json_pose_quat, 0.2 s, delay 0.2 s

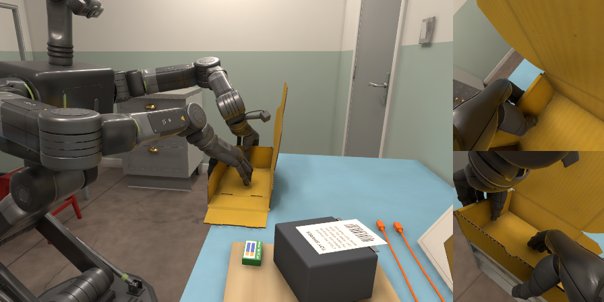R 516 95 22, -11 27 -96, 92 39 0, 84, tips 15 -3 124, 21 96 125, 4 96 125, -12 97 122, -28 98 106. L 537 252 25, 1 0 -100, -17 -99 0, 5, tips 16 -32 125, 22 -54 126, 4 -49 124, -13 -47 122, -28 -49 109. Base. Camera 797 -708 356, -32 90 -29, 94 34 0
{"right": {"position": [0.516, 0.095, 0.022], "rotation": [0.124, -0.547, -0.824, -0.083], "gripper": 0.084, "thumb": [0.015, -0.003, 0.124], "index": [0.021, 0.096, 0.125], "middle": [0.004, 0.096, 0.125], "ring": [-0.012, 0.097, 0.122], "little": [-0.028, 0.098, 0.106]}, "left": {"position": [0.537, 0.252, 0.025], "rotation": [0.001, 0.996, -0.084, 0.004], "gripper": 0.005, "thumb": [0.016, -0.032, 0.125], "index": [0.022, -0.054, 0.126], "middle": [0.004, -0.049, 0.124], "ring": [-0.013, -0.047, 0.122], "little": [-0.028, -0.049, 0.109]}, "base": [0.000, 0.000, 0.000]}

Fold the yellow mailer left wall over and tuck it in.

{"right": {"position": [0.514, 0.093, 0.011], "rotation": [0.139, -0.550, -0.821, -0.068], "gripper": 0.083, "thumb": [0.015, -0.002, 0.124], "ring": [-0.015, 0.088, 0.123]}, "left": {"position": [0.537, 0.251, 0.025], "rotation": [0.002, 0.996, -0.088, 0.000], "gripper": 0.009, "thumb": [0.016, -0.030, 0.125], "index": [0.022, -0.056, 0.126], "middle": [0.004, -0.050, 0.124], "ring": [-0.013, -0.050, 0.122], "little": [-0.028, -0.052, 0.109]}}
